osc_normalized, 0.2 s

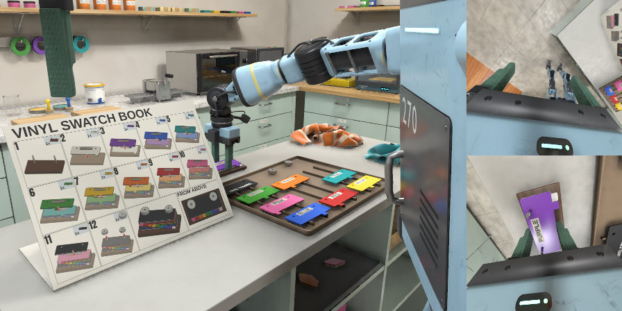R 490 -595 28, 0 0 -100, -82 57 0, 47. L 450 301 386, 1 0 -100, 0 -100 0, 110. Base. Camera 230 571 434, 18 -94 -30, -98 -19 0

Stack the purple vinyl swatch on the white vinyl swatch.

[0.001, -0.001, -0.006, 0.000, 0.000, 0.000, 0.33, 0.000, 0.000, 0.000, 0.000, 0.000, 0.000, -1.00, 0.000, 0.000, 0.000]
